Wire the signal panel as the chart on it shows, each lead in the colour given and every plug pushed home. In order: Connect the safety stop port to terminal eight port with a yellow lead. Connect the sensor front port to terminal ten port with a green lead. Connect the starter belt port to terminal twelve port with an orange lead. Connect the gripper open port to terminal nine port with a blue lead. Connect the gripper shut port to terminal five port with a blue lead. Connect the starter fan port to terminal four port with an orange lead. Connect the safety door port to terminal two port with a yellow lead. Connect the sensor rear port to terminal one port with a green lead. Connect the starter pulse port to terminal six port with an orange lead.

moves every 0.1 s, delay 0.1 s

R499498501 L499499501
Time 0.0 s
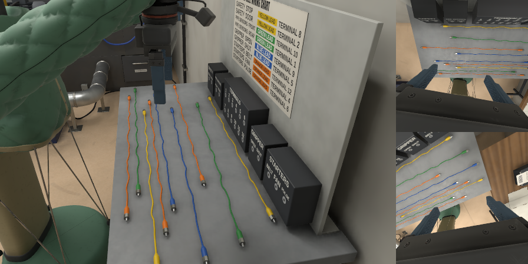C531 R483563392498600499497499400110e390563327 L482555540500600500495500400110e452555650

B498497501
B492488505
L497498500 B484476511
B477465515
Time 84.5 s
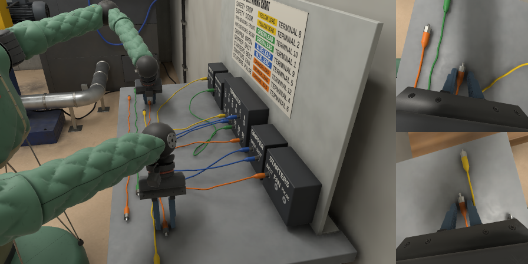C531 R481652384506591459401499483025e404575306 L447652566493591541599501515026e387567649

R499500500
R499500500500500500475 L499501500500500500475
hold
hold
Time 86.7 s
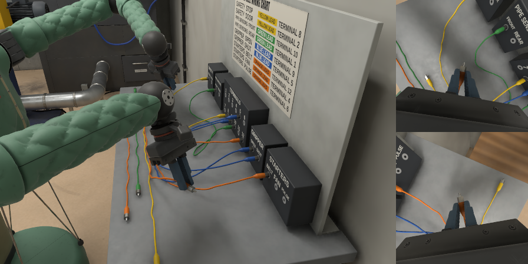C531 R496626392532591473437499422013e401565305 L476623537522591536583501444013e405550631

R531499506500482499500 L531495464500519499500
R531500506500481499500 L530495462500519499500
R530499507500481499500 L530492461499519499500
R529498506500482499500 L531492461499519499500e523502470
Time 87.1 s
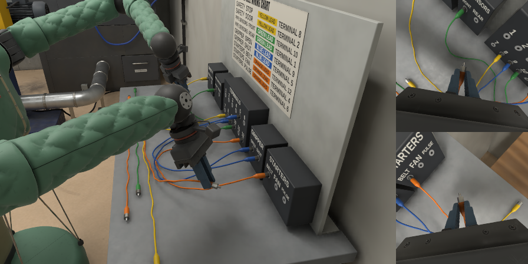C531 R509626394538591483461499408013e404566307 L490621520531591528564502423013e415549619

R529497506500482499500 L532492461499519499500e522501469
R530497505500481499500e514501511 L534492459500520499500
R529497505500482500500e515500512 L533493459500519499500
R529498505500482500500e516501513 L532494460499519500500
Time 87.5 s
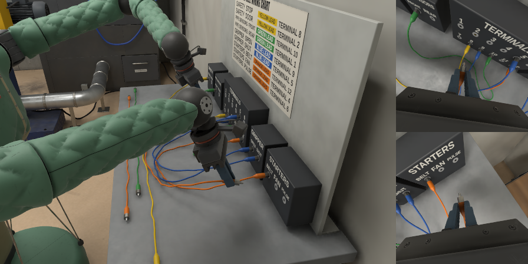C531 R522626396541591494487499401013e408566310 L504618503538591518540501408013e424548606

R529502506500482499500 L530497462499518500500
R525511509500484499500 L527508471499513499500
R520519512500488499500 L524518480499508499500
R513520511500492499500 L517520490
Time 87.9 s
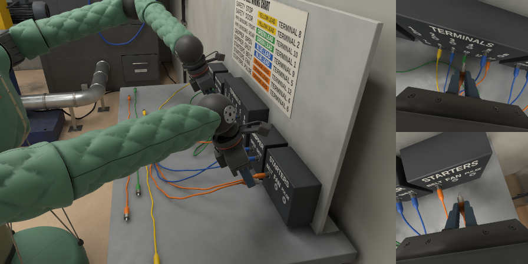C531 R534630399542591504512499401013e413567314 L517620488541591509518501402013e431550595

R506513508500496500500 L509515497
R501505505500498500500 L502506500500500499500
hold
L498498501
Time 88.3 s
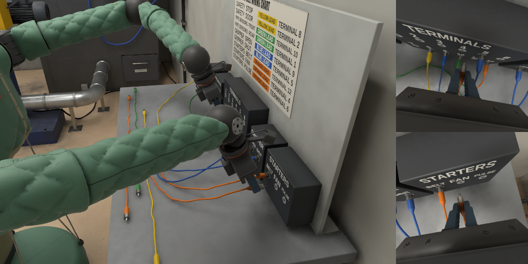C531 R537635402541591507518499402013e416570317 L521626486542591508516501401013e434555591

L499499501
hold
hold
hold
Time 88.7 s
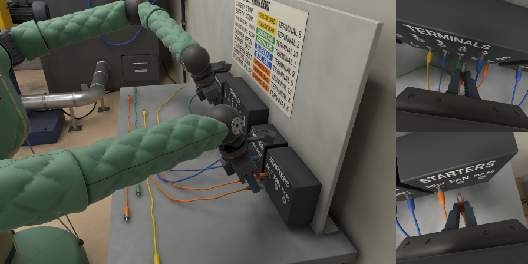C531 R537635402542591507518499402013e416570317 L521626486542591508517501401013e434555591

hold
hold
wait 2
R505498498 L505498507
R512498495 L511496512
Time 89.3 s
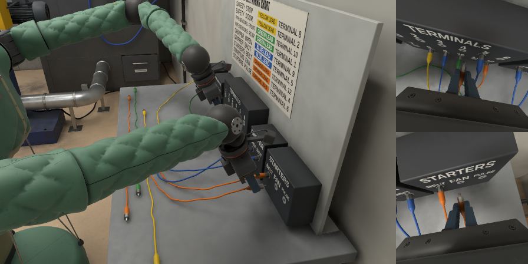C531 R537635402542591507518499402013e416570317 L521626487542591508517501401013e434555591

R513498497 L513497511
R510497502 L511498505500500499500
R509497503 L510497502
R509497503 L509496502
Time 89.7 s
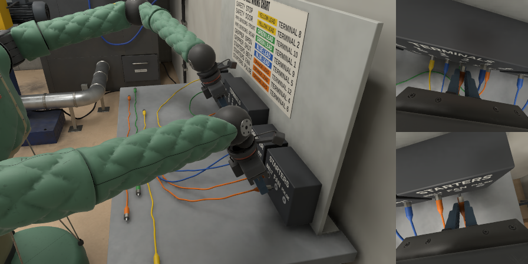C531 R543635401541591507518499402013e419570319 L526626490542590508517501401013e434555591

R509497503 L510497502
R510498503 L511497503
R509498503 L509497502
R504498502 L506497502
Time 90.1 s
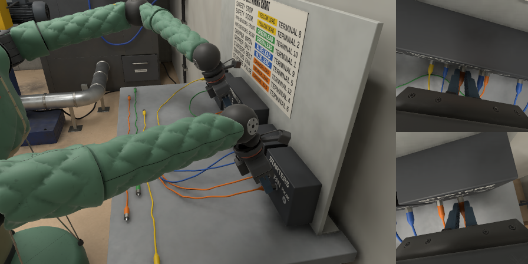C531 R546635401540591507518499402013e421571322 L529625491541591508517501401013e435556590

R501498501 L503497501
R497498501 L501497501
L500497501
R497497501
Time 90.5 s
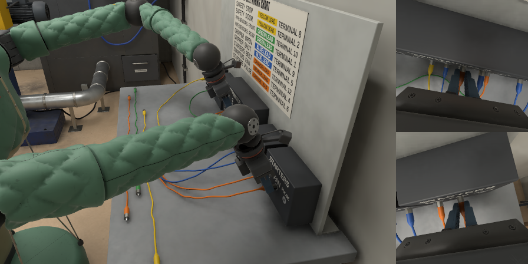C531 R546635401541591507518499402013e421571321 L529625491541591508517501401013e435556590

hold
hold
R497497501500500500515 L501497502500500499515
R497497501500500500514 L501497502500500499514
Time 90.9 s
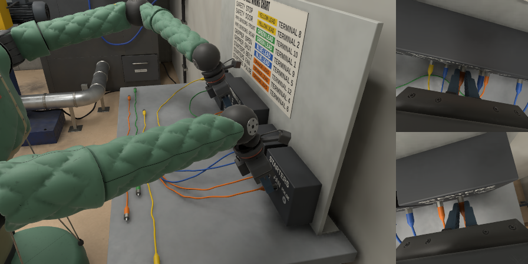C531 R546635401541591507517499402013e421571321 L529625491541591508517501401013e435556590

hold
R498498501
R495493500500502500500 L494492500500499499500
R489483499500505500500e501493502 L487481499500496500500
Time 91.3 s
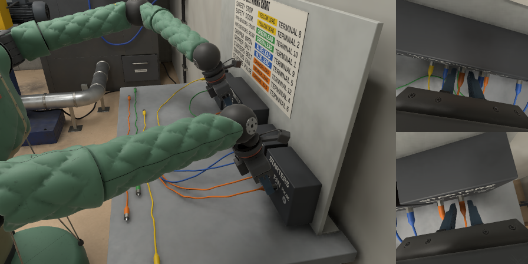C531 R545635402541591507517499401027e421570321 L530625491542590508517501401027e435556590

R483477494500509500500 L479476501500492500500
R479478487500513500503 L471479508500487500503
R478485481500516500500 L465488515500483500500e495490505
R480491480500517500500 L465494519500482500500
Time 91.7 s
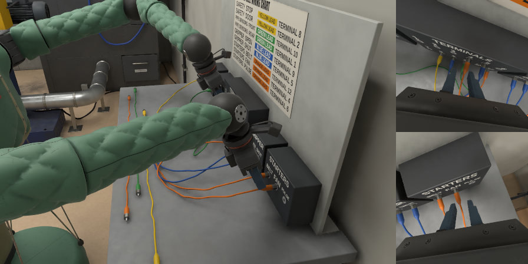C531 R538627397542591500502500400027e416566317 L520617492541590514531501405029e432551592

R481496480500517501500 L467499522500481501495
R481499481500517501503 L469504523500481501500
R479501482499517500496 L469506523500481501500
R475502483499517500500 L468508523500482500500
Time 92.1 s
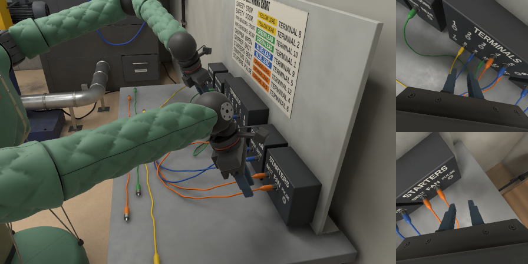C531 R530626388540591490476500403030e411566312 L506617501535590524556500417025e428547598

R472502484500518500500 L467509522500482500500
R470503487500518500500e494502495 L467510523500481501500
R470504488500517501500e494502495 L467509522500481501500
R470504488500517501500e494503495 L466509522500481500500
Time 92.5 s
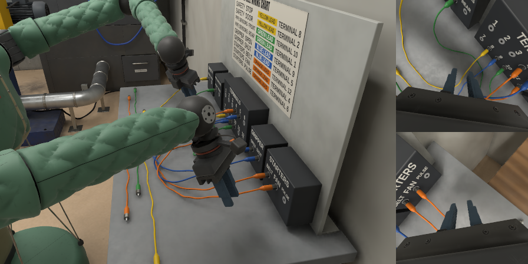C531 R519628382537591480452500412025e405566307 L493622510527590533576500435025e425548605

R470504488500517500500e493502495 L466508520500482500500
R471503488500517500500 L467508520500482501500e495506510
R471502488500517501500 L467508521500481501500e494506512
R472502488500518501500 L467507520500481500500e494506512
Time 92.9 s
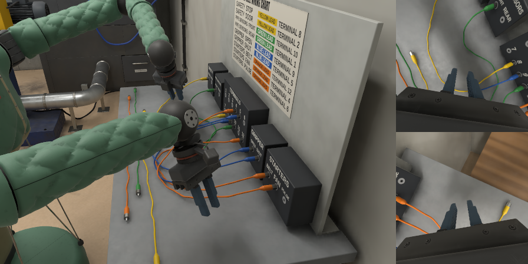C531 R507630376530591472431500427025e399567303 L479626519518590539591500458025e421549611

R473503489500517500500 L467508519500482500500e494509512
R472503489500517500500 L466509519499481501500e493509512
R471503488500518501500 L465510521500481501500
R472502489500518501500 L466510520500482501500
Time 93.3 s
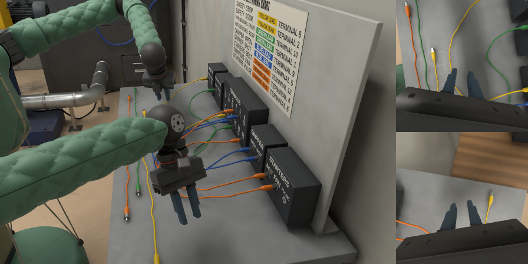C531 R495632371522591465415500447025e394568300 L465630527506591542599500485025e416551618

R473503488500517500500 L468509519500482500500
R472507486500517500500 L467508520500481500500
R473512485500515501500 L467512519500484501500
R479518484500512501500 L472520517500488501500
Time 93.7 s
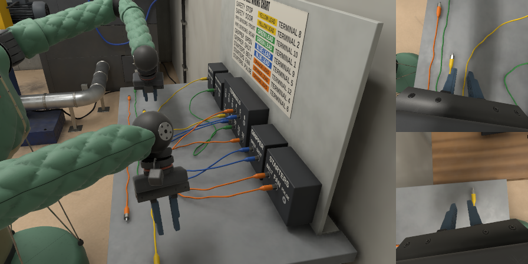C531 R484635365512591461405500470025e389570296 L452634535495591542599500512025e410554626

R485519486500509500500 L479522513500492500500e494513510
R490514490499506500500 L486517510500496500500e496509507
R494507495 L491510507e498505504
R497502499500501500500 Le501504500
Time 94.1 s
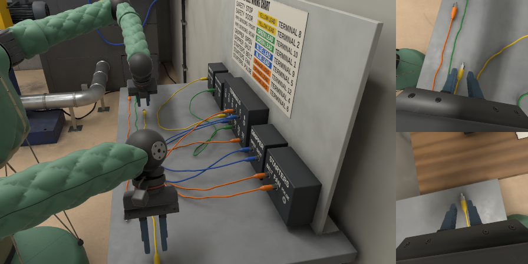C531 R478643359507591460402499482025e384574294 L444643540490591541598501522025e406559632

hold
hold
L499499501
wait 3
R501506500 L501506501499503500500
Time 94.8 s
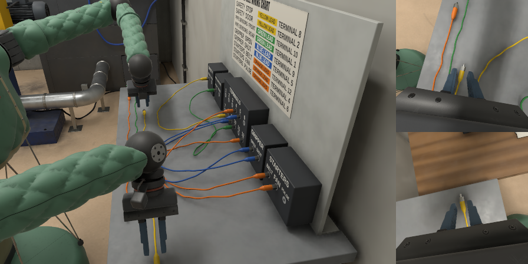C531 R478643359507591460402500482025e384574293 L443643540490591541598501521025e405560633

R502514499500501500500 L503513500499505500500
R501516499 L502517500500504500500
R500513500 L501516501500502499500
R499510501 L499513502500501499500
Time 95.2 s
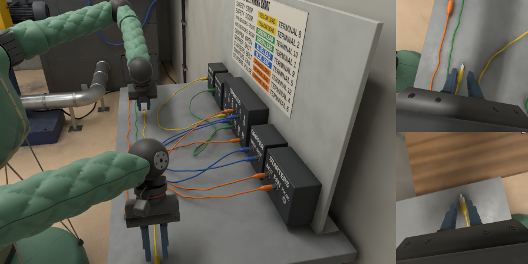C531 R479648358506591460401499483025e385576294 L445648540492591541599501516025e406562632

R498507501 L499509502
L499504501
L499500500
R499499500500500500475 L499500500500500500475
